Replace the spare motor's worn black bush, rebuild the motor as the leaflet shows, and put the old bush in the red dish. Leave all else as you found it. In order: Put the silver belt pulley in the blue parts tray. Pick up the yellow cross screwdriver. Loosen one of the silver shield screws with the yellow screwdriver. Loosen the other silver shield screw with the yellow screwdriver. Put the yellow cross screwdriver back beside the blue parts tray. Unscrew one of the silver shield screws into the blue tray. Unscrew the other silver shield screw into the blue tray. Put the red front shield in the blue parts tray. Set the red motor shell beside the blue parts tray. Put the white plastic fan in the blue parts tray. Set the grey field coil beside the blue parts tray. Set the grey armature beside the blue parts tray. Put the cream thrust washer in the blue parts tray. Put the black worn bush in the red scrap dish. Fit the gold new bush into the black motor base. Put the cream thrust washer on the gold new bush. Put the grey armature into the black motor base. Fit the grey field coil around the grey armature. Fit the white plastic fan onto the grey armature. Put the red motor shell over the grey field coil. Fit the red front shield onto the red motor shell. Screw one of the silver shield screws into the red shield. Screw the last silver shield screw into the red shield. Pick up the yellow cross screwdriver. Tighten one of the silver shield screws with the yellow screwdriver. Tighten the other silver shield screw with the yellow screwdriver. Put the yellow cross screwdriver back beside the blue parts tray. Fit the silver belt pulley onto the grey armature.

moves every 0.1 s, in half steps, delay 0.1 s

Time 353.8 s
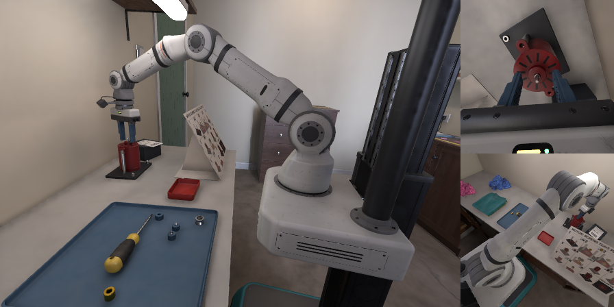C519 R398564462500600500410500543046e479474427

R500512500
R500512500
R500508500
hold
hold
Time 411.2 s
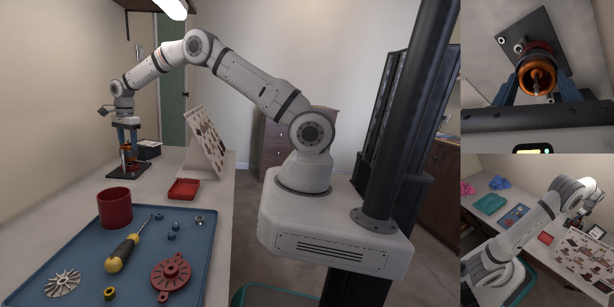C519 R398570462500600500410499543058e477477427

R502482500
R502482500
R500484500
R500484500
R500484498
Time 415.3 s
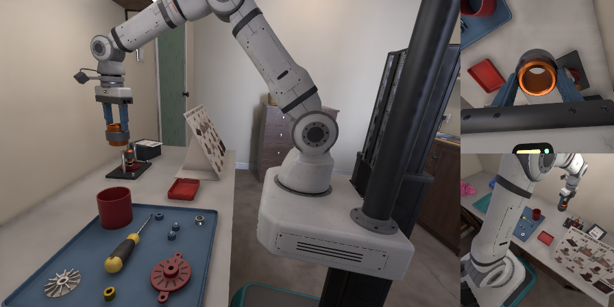C519 R411542417499600501410499543058e496448403

R521502409
R521502409
R521504409
R520504407
R522504407
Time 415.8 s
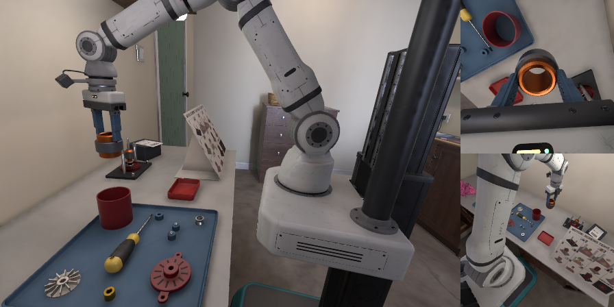C519 R416544394499600501410499543058e500445393

R525502408
R523502411
R523502409
R523504409
R521504411
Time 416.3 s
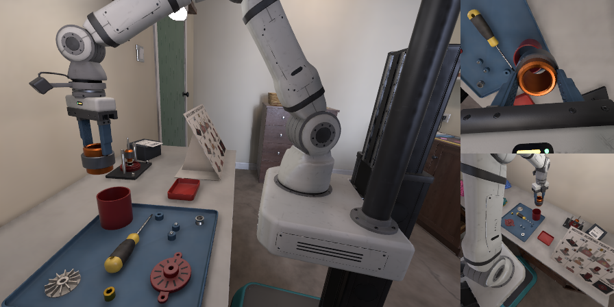C519 R422546371500600501410499543058e503444384

R521502413
R520502417
R516512430
R513524447
R507540472
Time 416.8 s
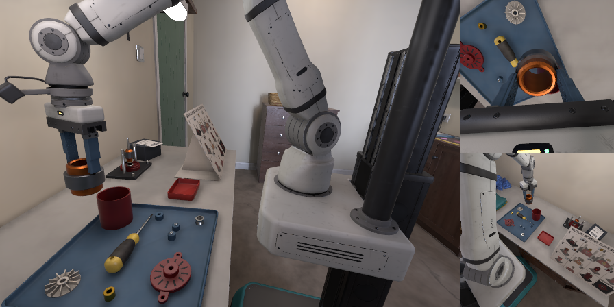C519 R426550352500600501410499543058e503445376

R504550489
R502556500
R500556500
R500556500
R500556500
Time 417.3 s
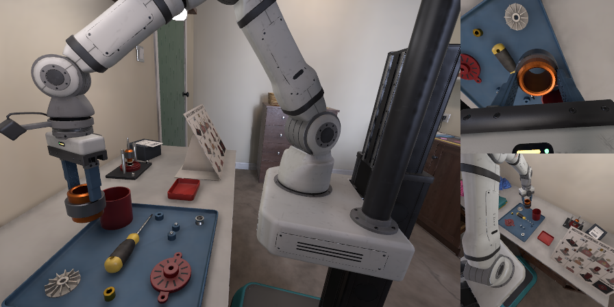C519 R426565350500600500410499543058e497450373

R500554502
R500550502
R500544500
R502538498
R502526498
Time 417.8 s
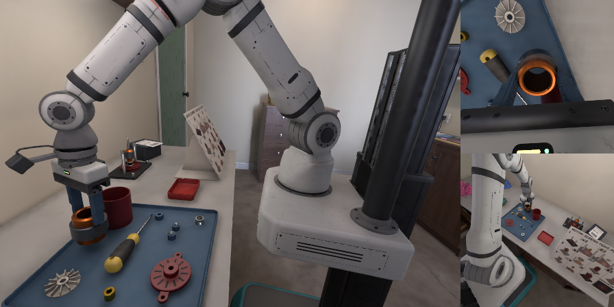C519 R426578350500600500410499543058e491455371

R502518500
hold
R500500500
hold
hold
hold
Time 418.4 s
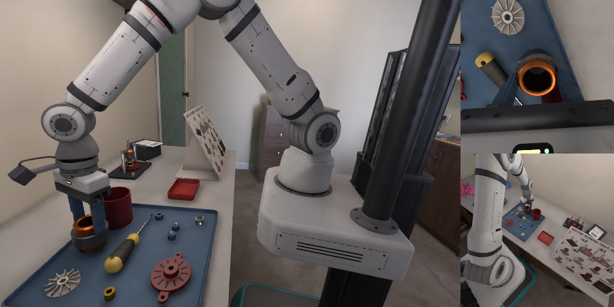C519 R426581350500600500410499543058e489457371

R500498502
R500500502
R502502500
R502502500
R502502500
R500502500
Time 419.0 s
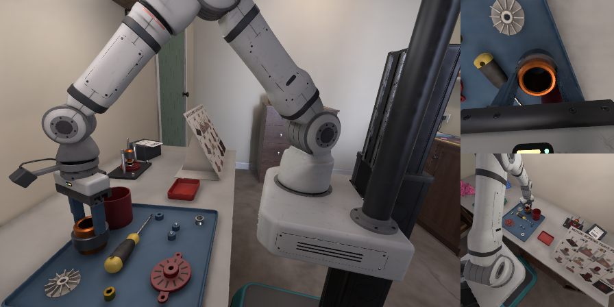C519 R426582350500600500410499543058e489458371

R500502500
R502502500
R502502500
R502502502
R500496500
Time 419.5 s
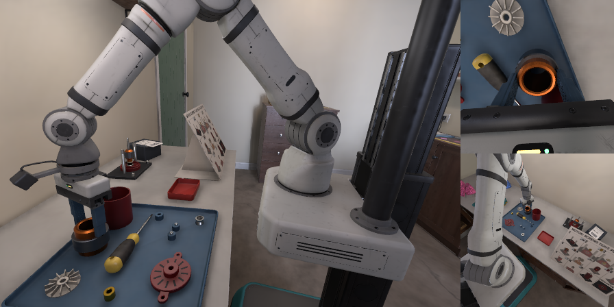C519 R426583350499600500410499543058e488458370

hold
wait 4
R502500500500500500514
hold
hold
hold
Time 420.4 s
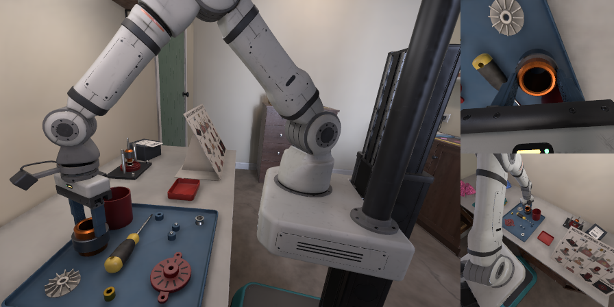C519 R426583350499600501410499543063e488458370

hold
R500498502
hold
hold
hold
hold
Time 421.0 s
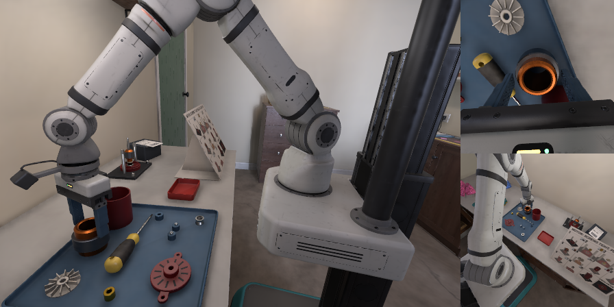C519 R427583350500600501410499543072e489458370

R500490500
R500476502
R500456502
R500444502
R497430509
R494426521
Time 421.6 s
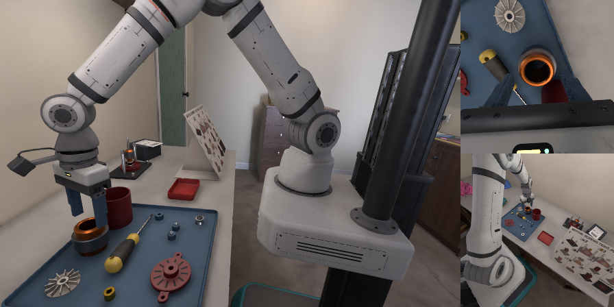C519 R427574351499600500410499543072e494453373

R486438549
R480460572
R477476589
R478482593
R477484591
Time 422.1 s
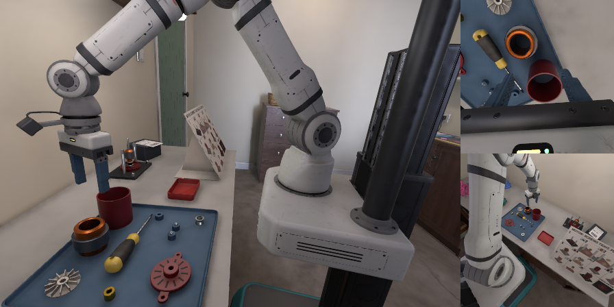C519 R422562367500600500410500543072e496449382

R475484592
R478484593
R478484593
R477482591
R477484589
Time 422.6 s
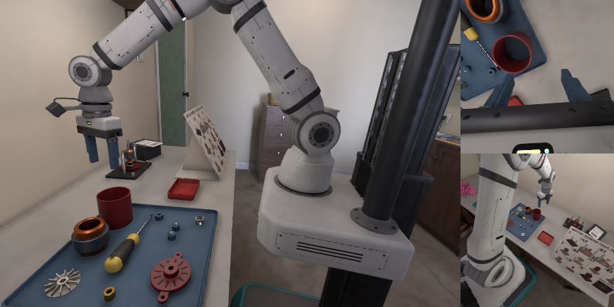C519 R416558390500600500410500543072e494449393

R477486591
R477488591
R477486591
R475484592
R476484594
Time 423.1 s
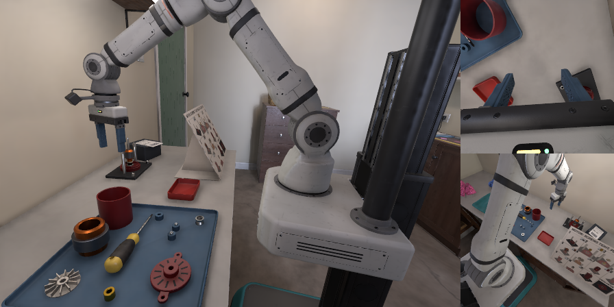C519 R410554413500600500410500543072e491452403

R478486595
R480490595
R482494594
R480496593
R475498592
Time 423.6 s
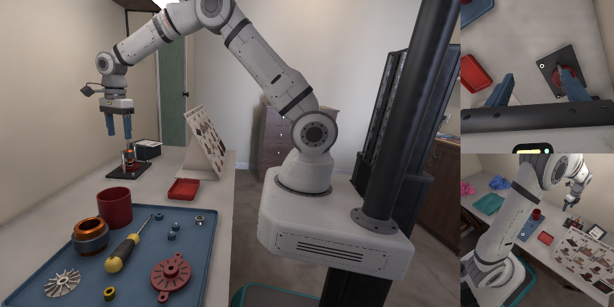C519 R405552437500600500410500543072e487459414

R476500585
R477500579
R481500566
R485504555
R491512540
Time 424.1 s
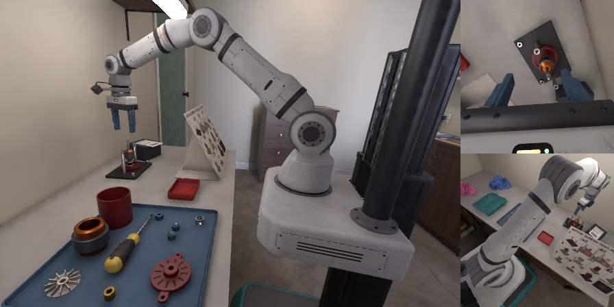C519 R399552457500600500410500543072e482468424

R495522527
R498528514
R499532508
R501534504
R500534500
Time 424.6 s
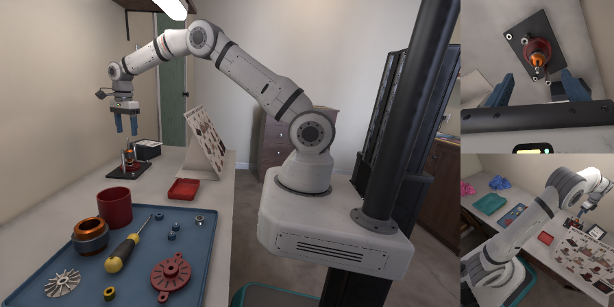C519 R398558462500600500410500543072e480473427

R502530500
R502522500
hold
R500502500
hold
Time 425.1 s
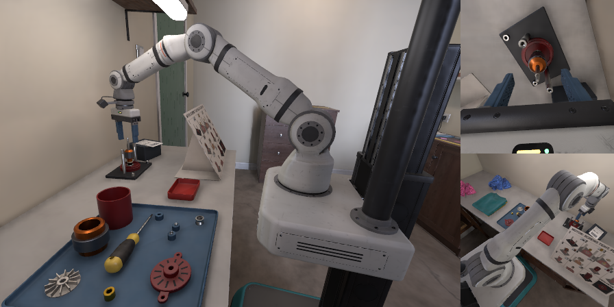C519 R398564462500600500410500543072e479474427

hold
R500502500500500502460
R500506500500500502460
R500510500500500500460
R500514500500500498460
R500514500500500500467
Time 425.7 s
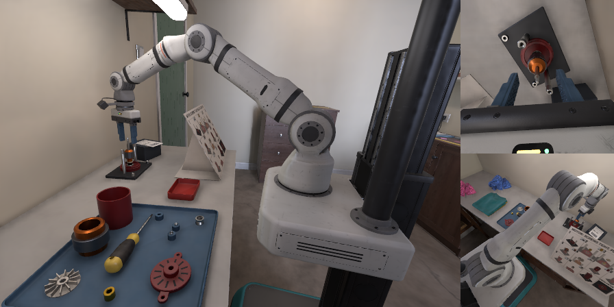C519 R398566462499600501410499543048e478475427

R500512500
R500512500
R500512500
R500514500
R500512500
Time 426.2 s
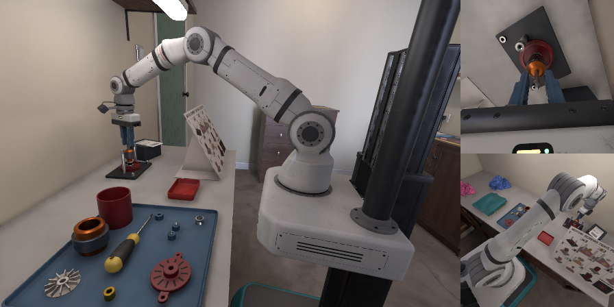C519 R398569462499600501410499543024e478476427

R500512500
R500512500
R502510500
R502508500
hold
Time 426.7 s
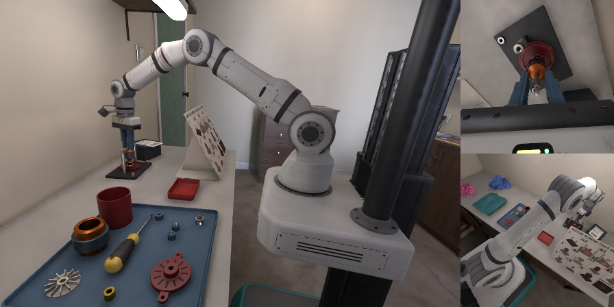C519 R398572462499600501410499543024e477477428

hold
hold
R500500500500500500476
hold
hold
hold
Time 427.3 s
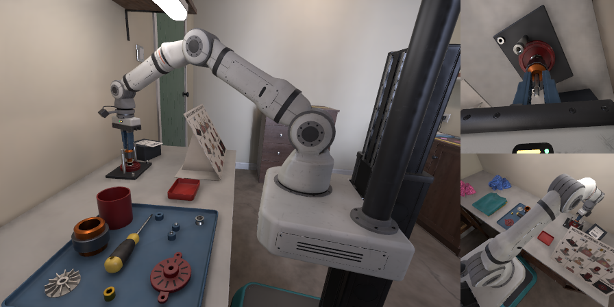C519 R398572462499600501410499543008e477477428

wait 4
R500498500
R500494500
R500492498
R500488498
R500486498
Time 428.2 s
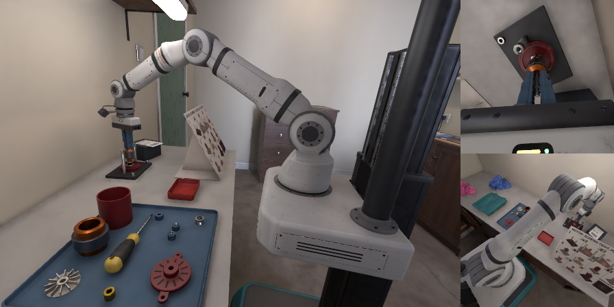C519 R398571462499600501410499543008e477477427

R500486500
R500486500
R502486502
R502486502
R502488500
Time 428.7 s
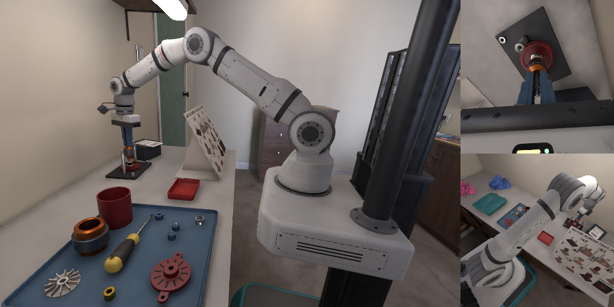C519 R398568462499600501410499543008e478476427

R500488500
R500488498
R500488500
R500488500
R500486500
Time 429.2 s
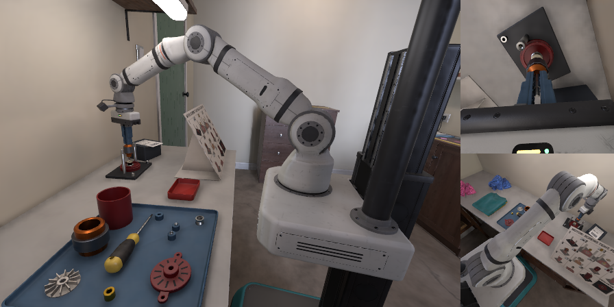C519 R398566462499600501410499543008e478475427

R502484500
R502486500
hold
hold
R500484500
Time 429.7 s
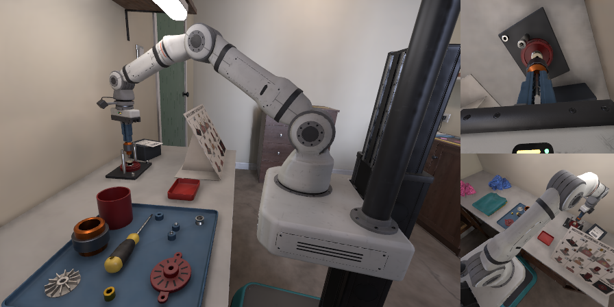C519 R398564462499600501410499543008e479474427

R500470500
R500454500
R500448500
R498442500
R500440498
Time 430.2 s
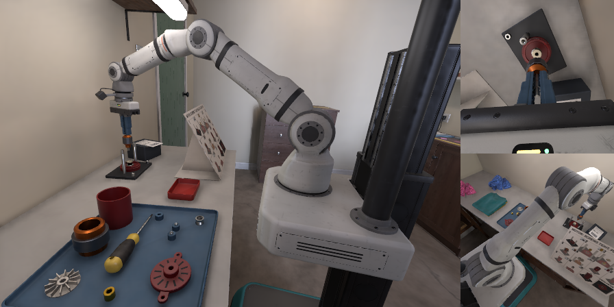C519 R398554462499600501410499543008e481471426

R510446486
R521456470
R535476447
R545492431
R554504424
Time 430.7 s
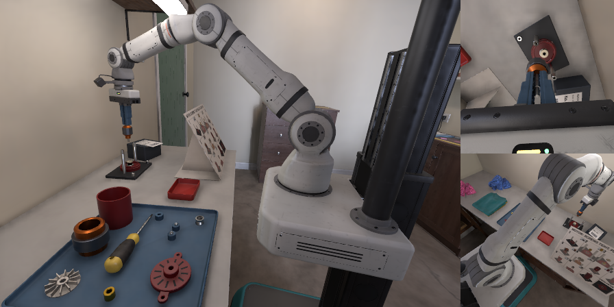C519 R404546453499600501410499543008e487460420

R556504423
R556506423
R555506421
R555506419
R553506420
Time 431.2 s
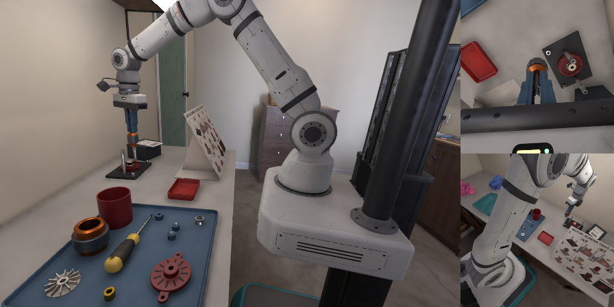C519 R418548433499600501410499543008e498448410

R553506420
R555506421
R556508423
R554512426
R552520428
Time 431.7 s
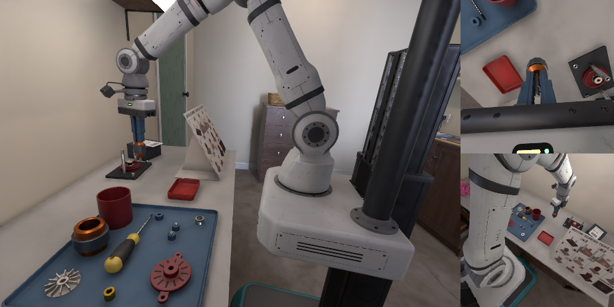C519 R431551414499600501410498543008e508440401

R552524428
R554526428
R554526428
R553524430
R549524433
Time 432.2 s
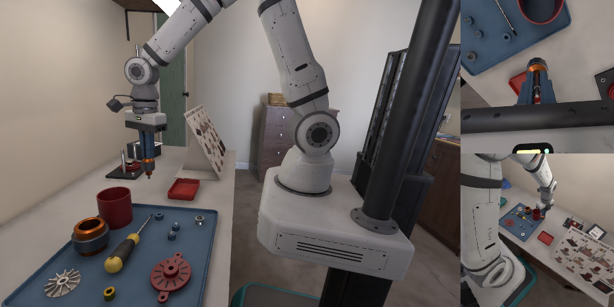C519 R445558395499600501410499543008e515437394

R544520438
R537520447
R529518458
R521520470
R513524482
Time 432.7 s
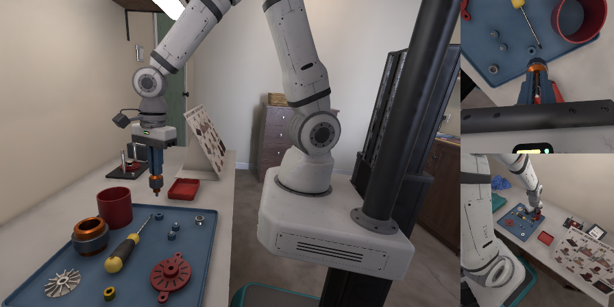C519 R454563383499600501410499543008e516436389

R508530490
R505532495
R502530498
R500526500
R500518502
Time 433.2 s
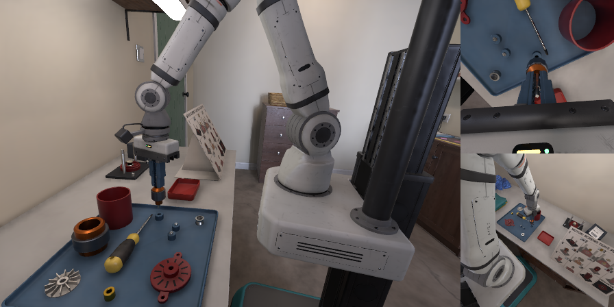C519 R455572381499600501410499543008e511439388

R500508500
hold
R500498500
hold
hold
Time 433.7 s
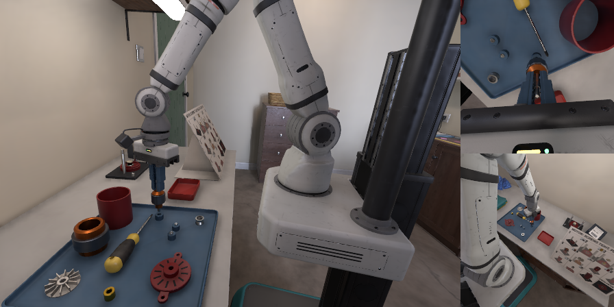C519 R455573381499600501410499543008e510439388

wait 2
R502502498
R501504496
R501506496
R502504500
R502504500
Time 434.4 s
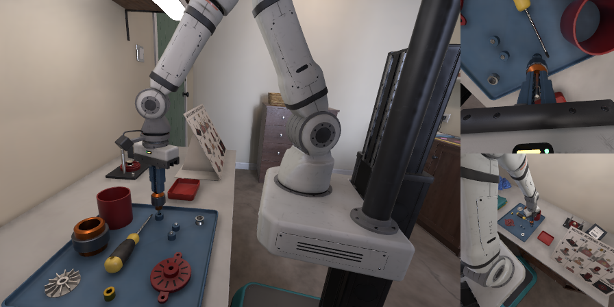C519 R455574381499600501410499543008e509440387

R500504500
R500504500
R500504500
R500504500
R500504498
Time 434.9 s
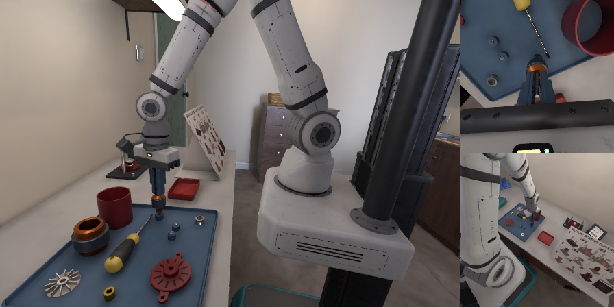C519 R455576381499600501410499543008e508440387

R500504500
R502504500
R502504502
R502504500
R500504500
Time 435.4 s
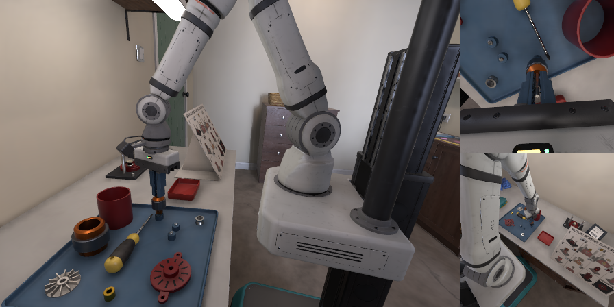C519 R455578381499600501410499543008e507441387

R500506500
R500506500
R500506500
R500498500
hold
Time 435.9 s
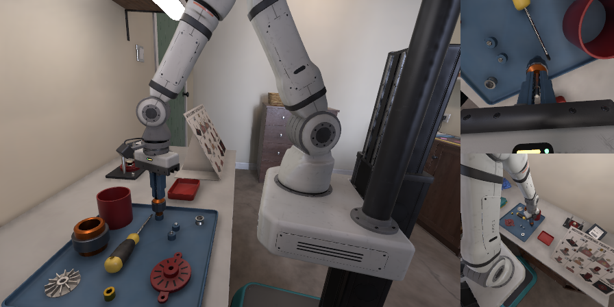C519 R455579381499600501410499543008e506442387

hold
hold
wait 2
R502500500500500500528
hold
hold
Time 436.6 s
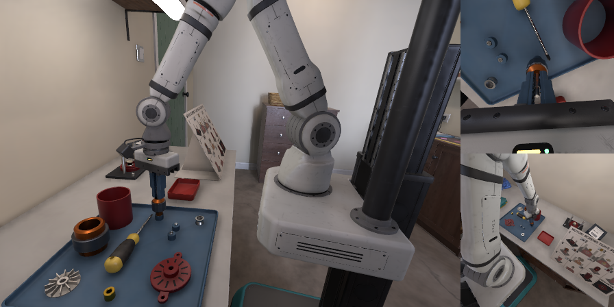C519 R455579381499600501410499543014e506442387

hold
hold
hold
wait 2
R498488500
R498474500
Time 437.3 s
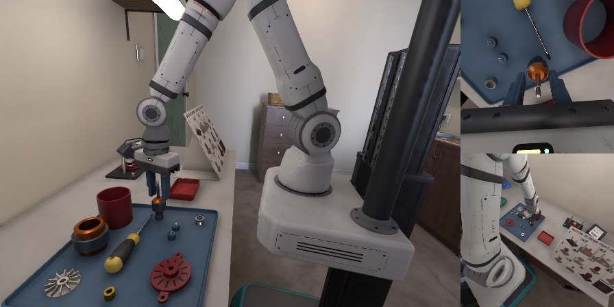C519 R455579381499600501410499543036e506441387

R500456500
R502444498
R500430498
R497422505
R480430526
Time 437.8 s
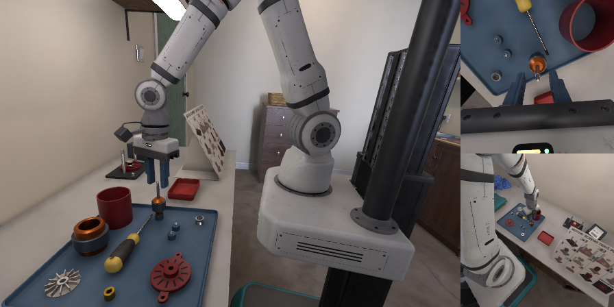C519 R455565381499600501410499543036e517435388

R462448549
R447474568
R444490577
R445496581
R445496581
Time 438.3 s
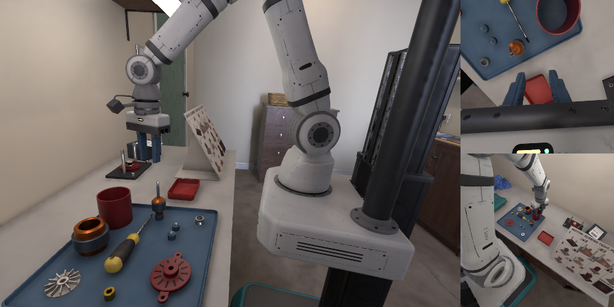C519 R444556395499600500410499543036e514437395

R445498579
R442502577
R442502577
R442500577
R445500579
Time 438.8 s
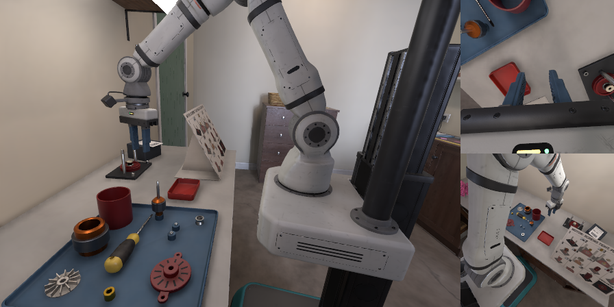C519 R429556415499600500410499543036e503443403

R445500579
R445502581
R447502582
R447502582
R445502583
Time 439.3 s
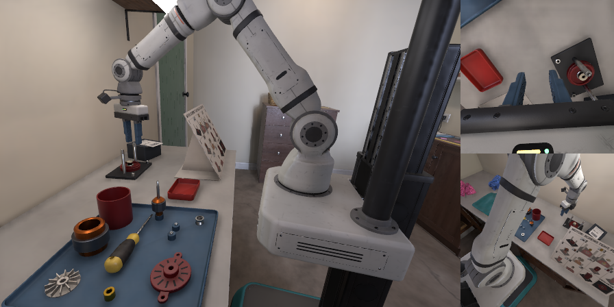C519 R415556435499600500410499543036e493453413

R445502581
R449504578
R455504571
R460506562
R468514550
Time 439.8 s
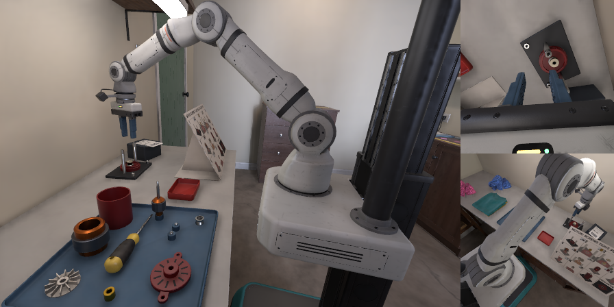C519 R403557455500600500410499543036e483466423

R474524539
R484534525
R492542514
R499548506
R500548502
